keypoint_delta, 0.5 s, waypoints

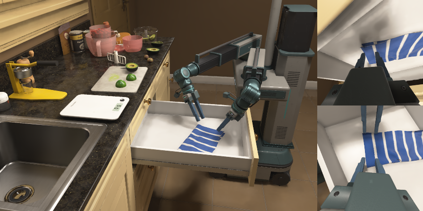R 192 737 1221, 38 83 -42, -67 -6 -74, 30. L 285 748 1145, -41 87 27, -61 -4 -79, 30. Camera 1420, -1 48 88, 100 3 0

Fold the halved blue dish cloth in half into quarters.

R497507458497510550513517538 L501501503505505488496501494
